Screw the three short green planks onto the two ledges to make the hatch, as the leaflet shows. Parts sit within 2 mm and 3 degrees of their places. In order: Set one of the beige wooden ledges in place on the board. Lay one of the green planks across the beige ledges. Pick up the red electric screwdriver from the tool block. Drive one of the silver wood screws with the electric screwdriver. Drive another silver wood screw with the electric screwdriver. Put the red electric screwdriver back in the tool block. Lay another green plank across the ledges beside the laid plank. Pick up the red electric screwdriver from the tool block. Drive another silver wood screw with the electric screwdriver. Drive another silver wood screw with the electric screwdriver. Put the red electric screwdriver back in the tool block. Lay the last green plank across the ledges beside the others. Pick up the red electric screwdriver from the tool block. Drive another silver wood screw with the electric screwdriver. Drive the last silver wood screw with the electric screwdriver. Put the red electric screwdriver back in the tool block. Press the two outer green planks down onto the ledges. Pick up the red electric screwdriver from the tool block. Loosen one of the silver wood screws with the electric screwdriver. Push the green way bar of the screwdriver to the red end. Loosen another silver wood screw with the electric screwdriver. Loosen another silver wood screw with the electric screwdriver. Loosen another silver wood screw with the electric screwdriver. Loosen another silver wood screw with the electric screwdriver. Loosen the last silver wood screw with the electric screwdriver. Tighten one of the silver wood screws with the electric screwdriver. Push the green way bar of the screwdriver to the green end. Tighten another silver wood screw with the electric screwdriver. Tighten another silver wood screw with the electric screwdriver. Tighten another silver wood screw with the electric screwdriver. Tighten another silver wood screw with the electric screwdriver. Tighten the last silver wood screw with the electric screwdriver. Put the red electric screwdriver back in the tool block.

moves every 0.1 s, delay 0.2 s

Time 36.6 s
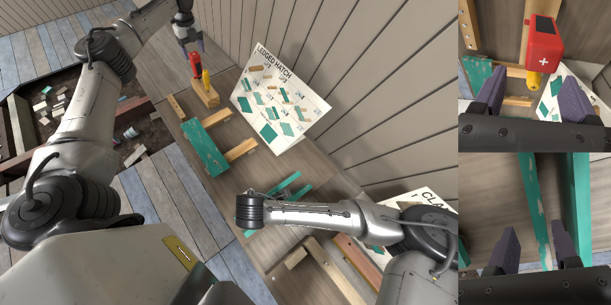C568 R525644262526595517554501416042e591580241 L460613416508599490583499555066e425569345 E541568

L499501501500500501500
hold
hold
hold
L499511501500499500500
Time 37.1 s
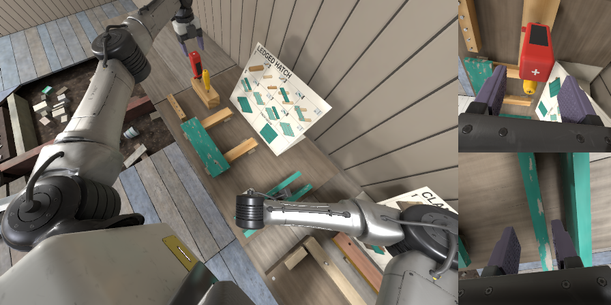C568 R525644262526595517554501416042e591580241 L460613418508599488583500556066e430569346 E541568

L498522502500498499500
L500527501500498499500
L501527500
L500523500
L499517500
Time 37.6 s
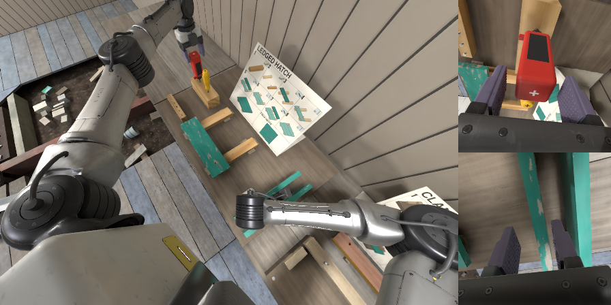C568 R525644262526595517554501416042e591580241 L460624419509599488582499557066e432574346 E541568

L500509500
hold
hold
L500500500500500500465
hold
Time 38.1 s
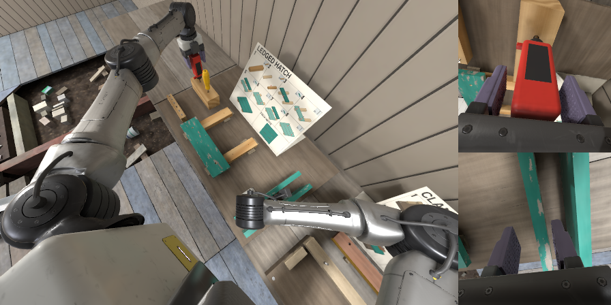C568 R525644262526595517554501416042e591580241 L459629419509599489582499558066e433576346 E541568

hold
hold
hold
hold
hold
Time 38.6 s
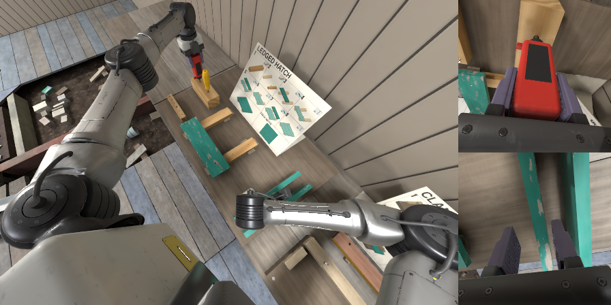C568 R525644262526595517554501416042e591580241 L459629419509599489582499558042e433576346 E541568

hold
L500487500
L500472500
L499458501
L498454500
L495465490e472484498
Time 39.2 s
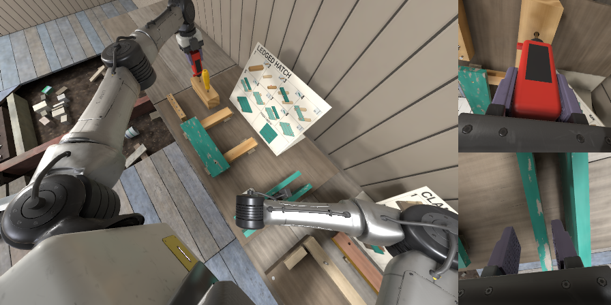C568 R525644262526595517554501416042e591579241 L459623418509599489582499557042e431574346 E541568

L491480478
L485492468
L483500461500501500500
L482504456
L481505455499501500500
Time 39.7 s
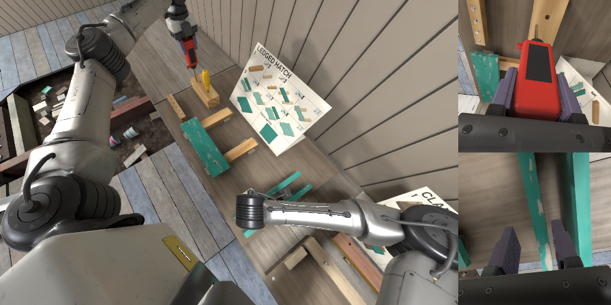C568 R525644262526595517554501416042e591579241 L455608408509599489582499557042e407568341 E541568

L481505455
L481505456
L481505457
L483504459
L485503465500501500500
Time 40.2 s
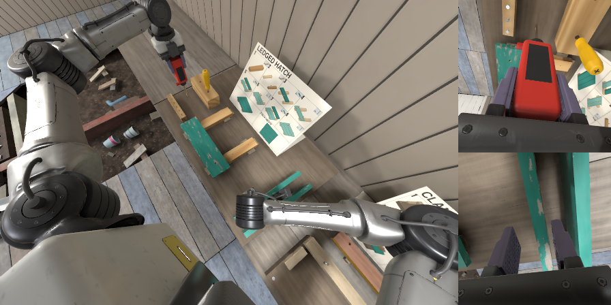C568 R525644262526595517554501416042e591579241 L445611384508599489583499556042e382568329 E541568

L489502474
L494501484
L498500494
hold
hold
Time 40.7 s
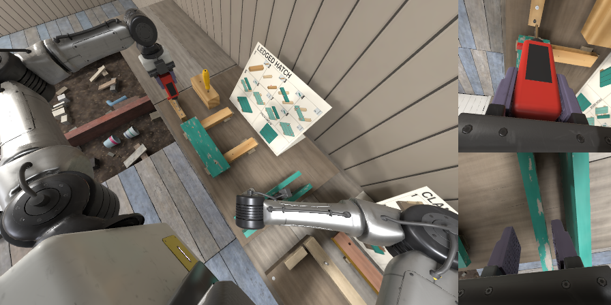C568 R525644262526595517554501416042e591579241 L439613369508599489583499556042e373566321 E541568

hold
L499508500
L499516500499500501500
L499515500
L500510501500500500500
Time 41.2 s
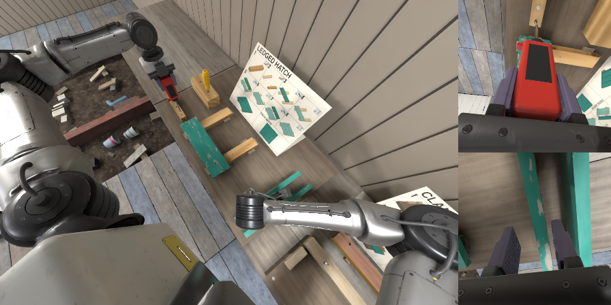C568 R525644262526595517554501416042e591579241 L439617369508599488583500556042e373567322 E541568

hold
L500503500
hold
hold
L500492500
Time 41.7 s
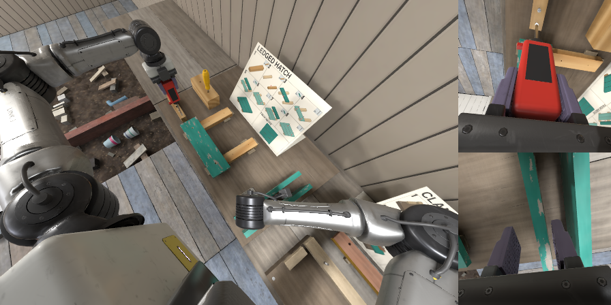C568 R525644262526595517554501416042e591579241 L439619369508599488583500556042e373567322 E541568

L500483500
L499475500
L501473498
L511476488
L521482475
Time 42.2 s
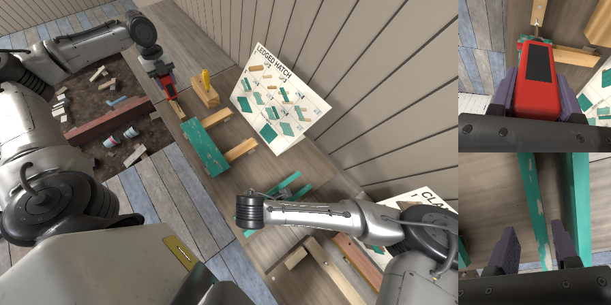C568 R525644262526595517554501416042e591579241 L439610369508599488583500556042e373566321 E541568

L528489466
L530494463
L525497469
L517498479
L509498489
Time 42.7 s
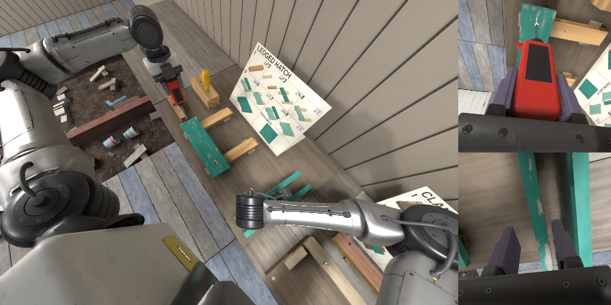C568 R525644262526595517554501416042e591579241 L452605352507599489583500556042e375566324 E541568

hold
hold
hold
hold
L500506500
L499512500
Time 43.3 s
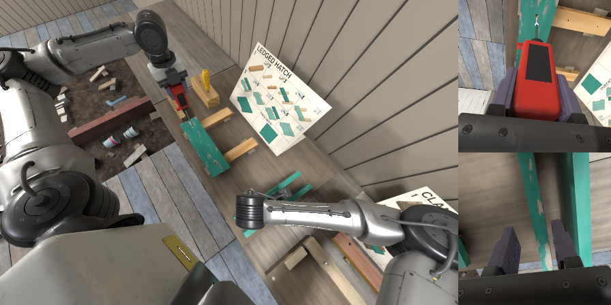C568 R525644262526595517554501416042e591579241 L455605349508599488583500556042e376567324 E541568

L499514500
L500514501
L500514501
L500512500
L499507500
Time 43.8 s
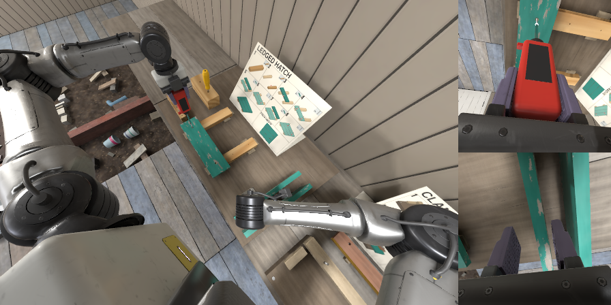C568 R525644262526595517554501416042e591579241 L455612350508599488583500556042e376568324 E541568

hold
hold
hold
L500503499
L501505499
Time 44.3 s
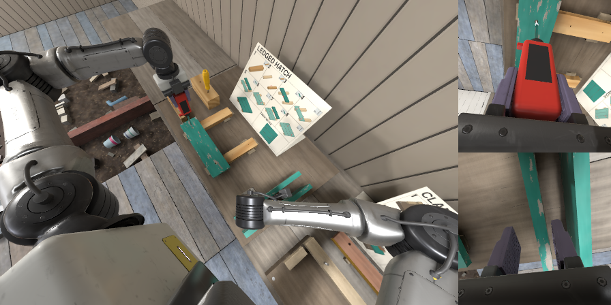C568 R525644262526595517554501416042e591579241 L455614350508599488583500556042e375568324 E541568

L500507499
L500508498
L500509498
hold
L500510498
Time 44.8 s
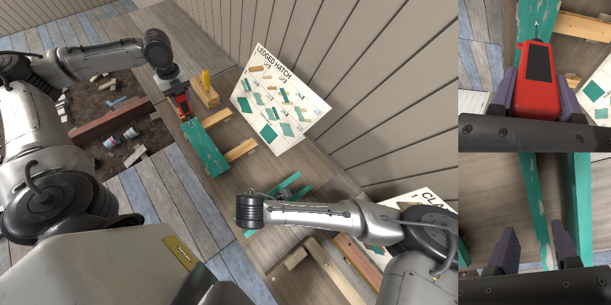C568 R525644262526595517554501416042e591580241 L455614350508599488583500556042e376568324 E541568

hold
hold
L501510499
L501510499
hold
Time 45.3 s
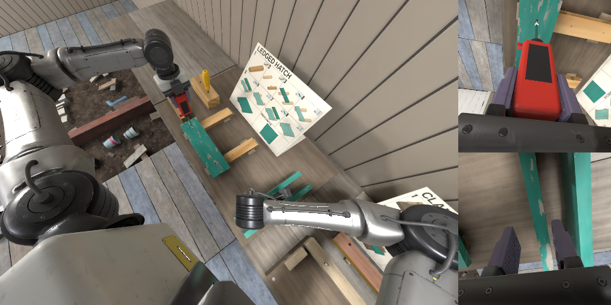C568 R525644262526595517554501416042e591580241 L455615350507599488583501556042e376568324 E541568

L500510498
L500510498
L500510498
L501510499
L501511498
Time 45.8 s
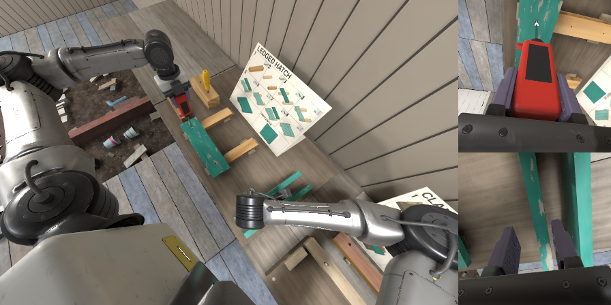C568 R525644262526595517554501416042e591580241 L455615350508599487583501556042e376568324 E541568

hold
L500511498
hold
L500511498
L501511498
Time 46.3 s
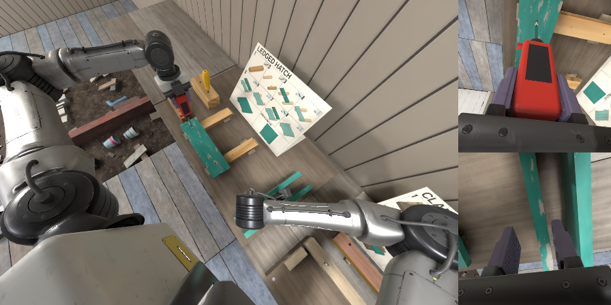C568 R525644262526595517554501416042e591580241 L455616350508599487583501556042e376568324 E541568

L501511498
L501511498
L500512498
hold
hold
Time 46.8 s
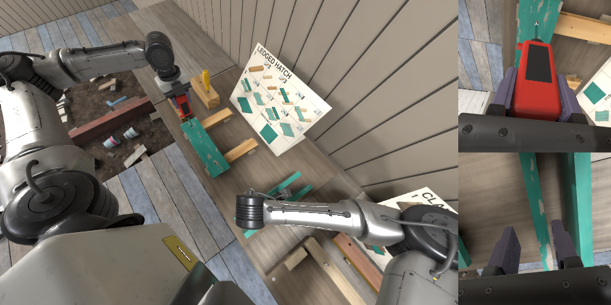C568 R525644262526595517554501416042e591580241 L455616350507599488582501557042e376568324 E541568

L501512498
L501512498
hold
hold
hold
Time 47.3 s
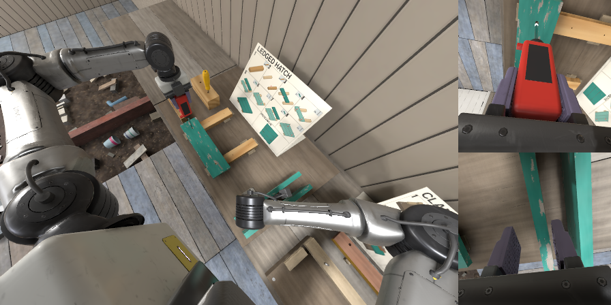C568 R525644262526595517554501416042e591580241 L455616350507599487582501557042e376568324 E541568

hold
hold
hold
hold
hold
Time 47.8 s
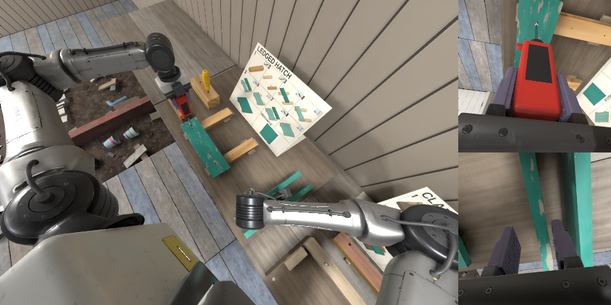C568 R525644262526595517554501416042e591580241 L455617350507599488582501557042e376568324 E541568

hold
hold
L500510497
L500510497502502500500
hold
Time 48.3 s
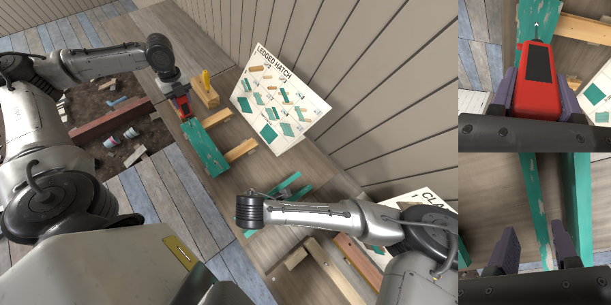C568 R525644262526595517554501416042e591579241 L455617350507599488582501557042e376568324 E541568

L500510498501501500500
L500511498
hold
L501511498
L501511498
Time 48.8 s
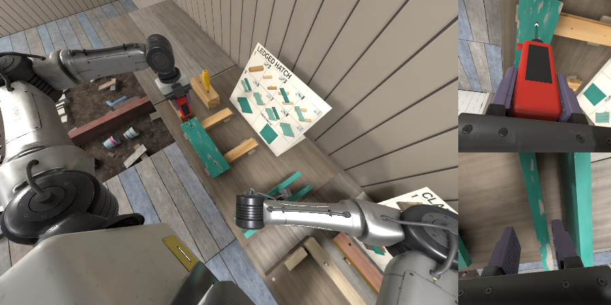C568 R525644262526595517554501416042e591579241 L455617349508599489582500557042e375568323 E541568

L500511498
L500512498
hold
hold
L500512498
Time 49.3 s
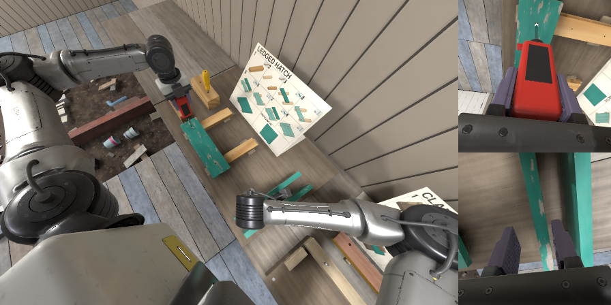C568 R525644262526595517554501416042e591580241 L455618349507599489582500557042e376569324 E541568

L500512498
L500513498
hold
L501513497
L501513497
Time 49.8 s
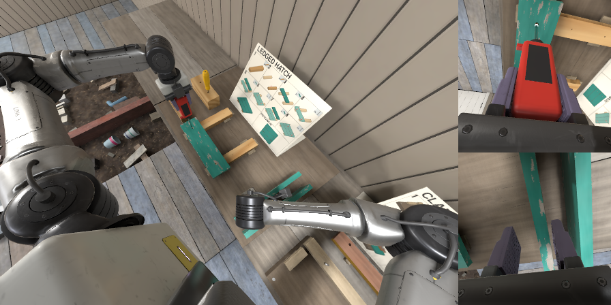C568 R525644262526595517554501416042e591580241 L455618349508599488582500557042e376569324 E541568

hold
L500514498
hold
hold
L501514497
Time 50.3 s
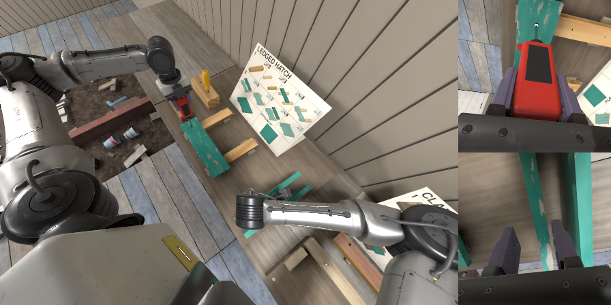C568 R525644262526595517554501416042e591580241 L455619349508599488582500557042e376569324 E541568

L501514497
L500514497
L500514497
L500515497
hold
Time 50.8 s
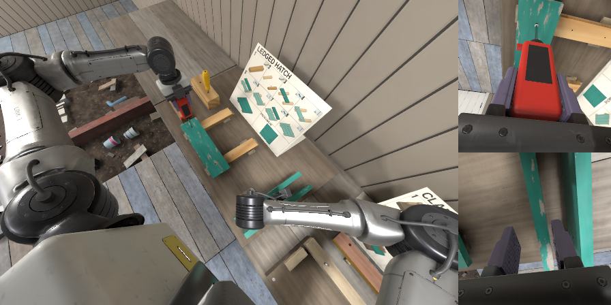C568 R525644262526595517554501416042e591580241 L455619349508599489582500557042e376569323 E541568

L501515497
L501515497
hold
L500515497
hold
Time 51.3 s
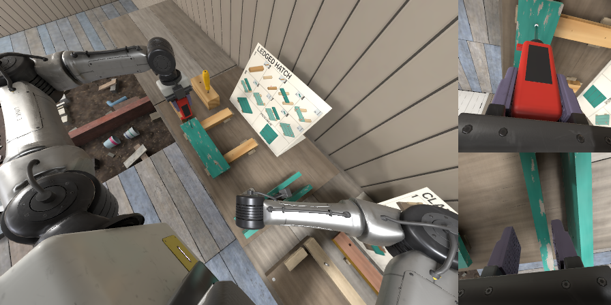C568 R525644262526595517554501416042e591580241 L455619349507599488582501557042e376569324 E541568

L501515497
L501515497
hold
hold
hold
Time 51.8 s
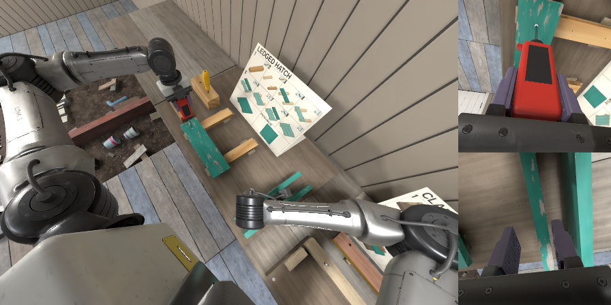C568 R525644262526595517554501416042e591580241 L455620349507599488582501557042e376569324 E541568

hold
hold
hold
hold
hold
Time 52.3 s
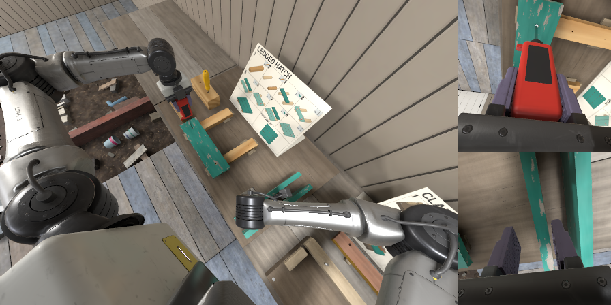C568 R525644262526595517554501416042e591580241 L455620349507599489582501558042e376569324 E541568

L501514497
hold
hold
hold
hold
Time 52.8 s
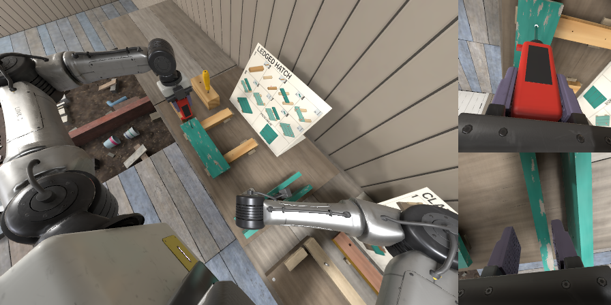C568 R525644262526595517554501416042e591580241 L455620349507599489582501557042e376569324 E541568

hold
L500501497
L499488499
L491479511
L481478526500500500500
L475487536
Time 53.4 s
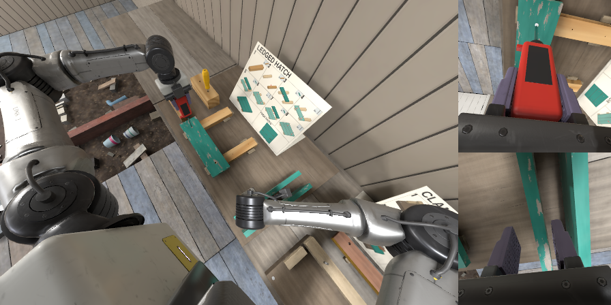C568 R525643262526595517554501416042e591579241 L453616351507599489583500555042e375568323 E541568

L473497537
L473501536
L474501535
L479501529
L486500519
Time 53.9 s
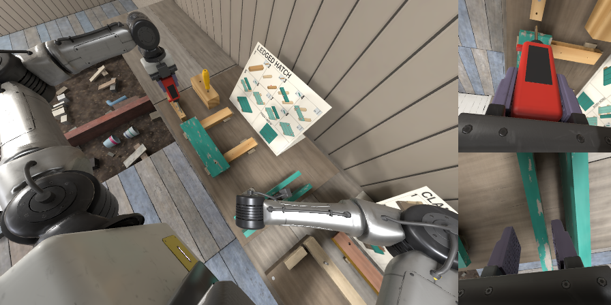C568 R525643262526595517554501416042e591579241 L439613370507599489583500556042e373567322 E541568

L493500509
L498500503
hold
hold
L500508500
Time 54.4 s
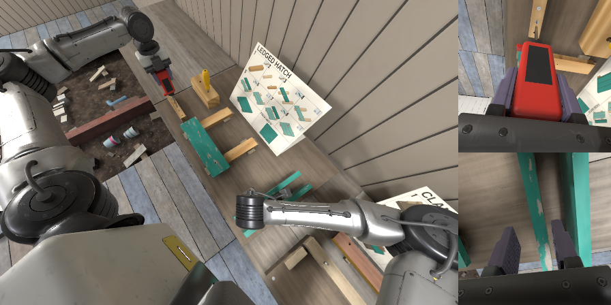C568 R525643262526595517554501416042e591579241 L435614375507599490583500556042e374567322 E541568

L500516500
L500516500
L500510501
L500504501
L500503500
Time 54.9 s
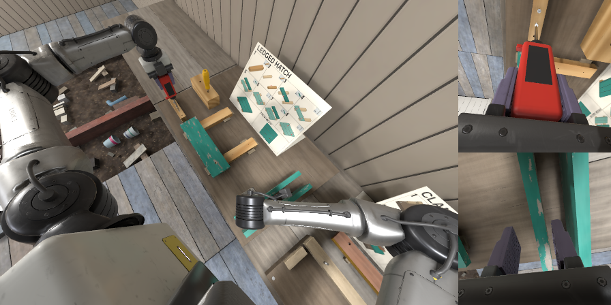C568 R525644262526595517554501416042e591579241 L435619375507599490583500556042e374568322 E541568

hold
hold
hold
hold
hold
